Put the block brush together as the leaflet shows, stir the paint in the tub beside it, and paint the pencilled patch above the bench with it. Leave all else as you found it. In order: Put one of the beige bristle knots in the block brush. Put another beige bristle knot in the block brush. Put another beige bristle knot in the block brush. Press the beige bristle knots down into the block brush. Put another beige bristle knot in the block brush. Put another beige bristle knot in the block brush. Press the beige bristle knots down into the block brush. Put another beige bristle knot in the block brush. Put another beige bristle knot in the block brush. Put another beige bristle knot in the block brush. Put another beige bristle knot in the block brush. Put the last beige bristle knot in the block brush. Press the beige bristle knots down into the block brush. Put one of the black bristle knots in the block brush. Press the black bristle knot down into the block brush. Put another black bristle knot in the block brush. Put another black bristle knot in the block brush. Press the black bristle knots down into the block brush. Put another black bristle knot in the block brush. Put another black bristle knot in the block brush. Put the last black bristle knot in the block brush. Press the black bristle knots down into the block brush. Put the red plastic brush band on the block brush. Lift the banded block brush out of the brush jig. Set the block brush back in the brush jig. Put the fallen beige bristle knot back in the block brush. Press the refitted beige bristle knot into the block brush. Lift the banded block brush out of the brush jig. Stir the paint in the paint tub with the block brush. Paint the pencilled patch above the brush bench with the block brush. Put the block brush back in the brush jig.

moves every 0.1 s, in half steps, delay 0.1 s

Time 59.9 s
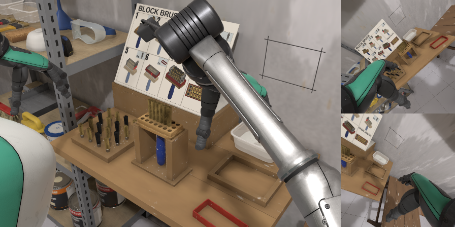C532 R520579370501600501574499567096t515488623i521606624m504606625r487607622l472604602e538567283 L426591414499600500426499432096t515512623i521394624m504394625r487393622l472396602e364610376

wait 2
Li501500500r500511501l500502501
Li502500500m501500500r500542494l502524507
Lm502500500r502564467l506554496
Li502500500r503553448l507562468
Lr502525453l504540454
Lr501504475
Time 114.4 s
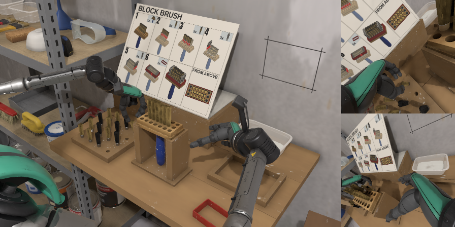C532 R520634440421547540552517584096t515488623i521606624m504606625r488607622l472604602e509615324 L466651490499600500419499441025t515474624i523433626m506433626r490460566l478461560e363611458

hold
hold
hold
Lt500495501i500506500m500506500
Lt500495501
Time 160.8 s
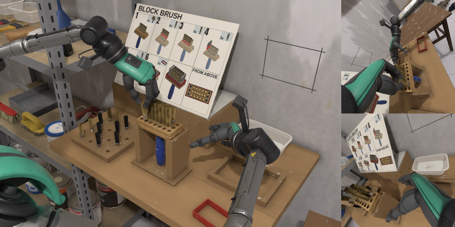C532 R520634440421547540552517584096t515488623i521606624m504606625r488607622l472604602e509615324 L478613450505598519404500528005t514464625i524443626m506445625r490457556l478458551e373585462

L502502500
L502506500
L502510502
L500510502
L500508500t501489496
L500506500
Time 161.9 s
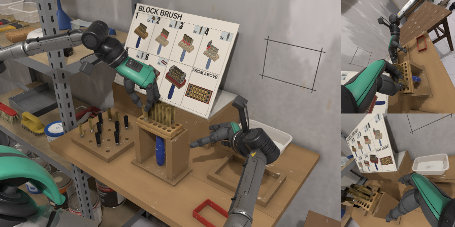C532 R520634440421547540552517584096t515488623i521606624m504606625r487607622l472604602e509615324 L479616450506598519404500528005t514464624i524443625m506445625r490457556l478458551e373586462

Lt501492498i499505498m500503499
Lt500497499i500502499m500501499
Lt500501500i500499500m500499500
Lt500501500i500499500m500498500
Lt500502500i500498500m500498500
Lt500502500i500498500m500497500
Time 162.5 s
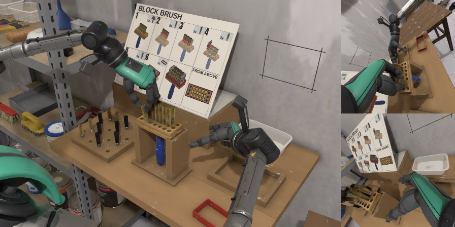C532 R520634440421547540552517584096t515488623i521606624m504606625r488607622l472604602e509615324 L478616450506598519404500528008t514466624i524442626m506444625r490457556l478458551e372587462

hold
Lm500497501
L502498500t500499500m500497501
L500494500t500499500
L500488498
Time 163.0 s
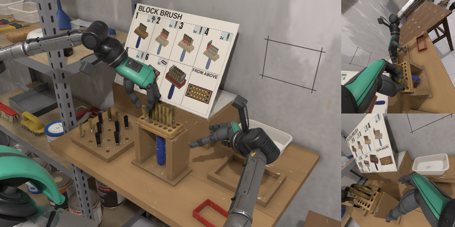C532 R520634440421547540552517584096t515488623i521606624m504606625r488607622l472604602e509615324 L479615450506598519404500528011t514467624i524440626m506441625r490457556l478458551e373586462

L498482498
L500478498m500499500r500501502l500501502
L500484500t501500500r500503504l500501503
Lr500502506l501502506
Lr500501504l500501503
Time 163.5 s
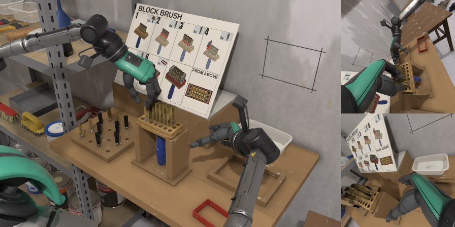C532 R520634440421547540552517584096t515488623i521606624m504606625r488607622l472604602e509615324 L478612450506598519404500528012t515467624i524440626m506439626r490460560l478459554e373585462

hold
Lr500500502l500500502
hold
L500492498r500500502
L500482498r500500502l500500502
L491478509498492498500t500505500i500495500m500495500r500500502
L473482526496478499500t500507500i500493500m500494500r500500502l501501502
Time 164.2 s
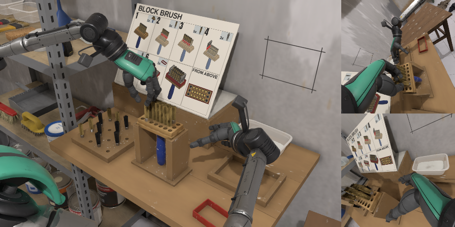C532 R520634440421547540552517584096t515488623i521606624m504606625r488607622l472604602e509615324 L479610450505598519404500528012t515467624i524440626m506439626r490460564l478460558e373584462

L459488540496468499500m500494500e455488508
L454492546494466499500
L456494548494464499500
L460500548494464499500
L464502549494464499500
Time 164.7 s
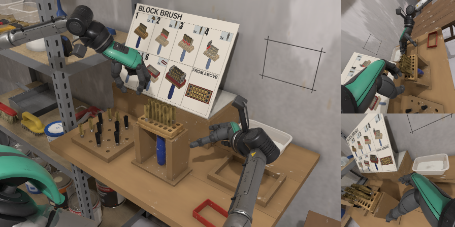C532 R520634440421547540552517584096t515488623i521606624m504606625r488607622l472604602e509615324 L469607460503599515400502502025t515473624i524433626m506433626r490460566l479461560e363583464

L467506553494464499500
L469508555496464499500
L471512556496464499500
L473516556494466499500
L475520554494466499500e482498500
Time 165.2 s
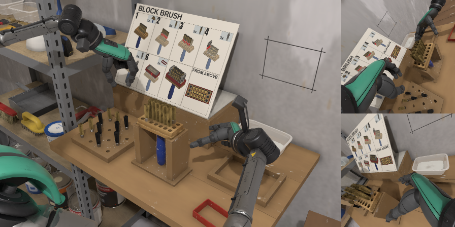C532 R520634440421547540552517584096t515488623i521606624m504606625r488607622l472604602e509615324 L460610475500600509406503466025t515473624i524433626m506432626r490460566l479461560e354584464

L475524554496464499500
L477530551496464499500
L478536549494464499500
L480540547494464499500
L484542545496464499500
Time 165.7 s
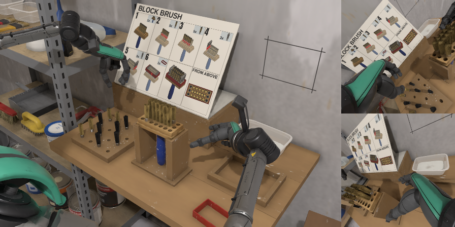C532 R520634440421547540552517584096t515488623i521606624m504606625r488607622l472604602e509615324 L454617489499600503422501437025t515473624i524433626m506432626r490460566l479461560e351586464

L485546540496464499500
L487554540496472501500
L489566538
L492574533
L493574527e496520497
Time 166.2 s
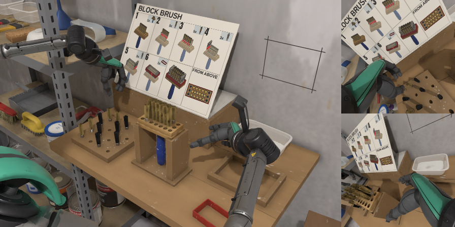C532 R520634440421547540552517584096t515488623i521606624m504606625r488607622l472604602e509616324 L451632499499600499438499422025t515474624i524433626m506432626r490460566l479461560e351591464

L496568517
L497560506
L498556500
L500544500
L500532500
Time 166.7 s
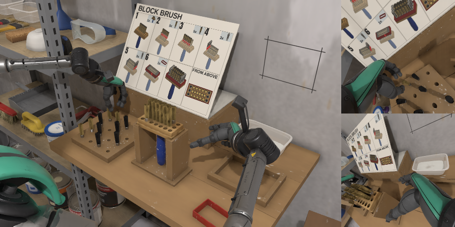C532 R520634440421547540552517584096t515488623i521606624m504606625r487607622l472604602e509615324 L450649503499600500438499422025t515474624i524433626m506432626r490460566l479461560e352596463

L500520498
L500510498
hold
hold
Lt500496500i500504500m500503500
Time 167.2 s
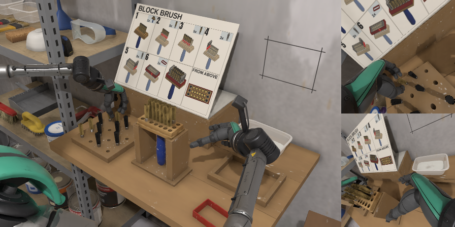C532 R520634440421547540552517584096t515488623i521606624m504606625r488607622l472604602e509615324 L450653502499600500438499422025t515474624i524433626m506432626r490460566l479461560e352598463

Lt500494500i500506500m500506500
Lt500494500i500506500
Lt500495500i500506500m500506500
Lt500495500i500506500m500506500
Lt500495500i500506500m500506500
